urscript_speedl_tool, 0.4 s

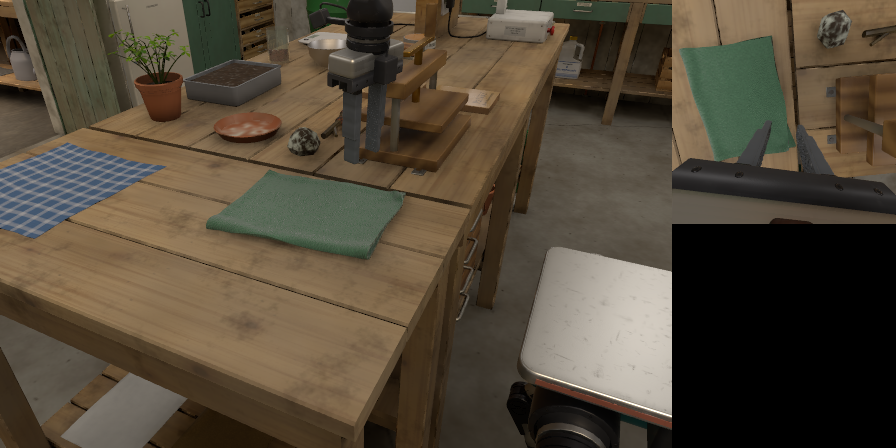R 37 346 786, -4 100 5, 64 -1 77, 46. Camera 1280, -1 53 85, 100 2 0

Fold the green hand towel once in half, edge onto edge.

speedl(in_tool([-0.103, 0.036, -0.017, 0.00, -0.10, 0.69]), a=5)
rq_move(163)
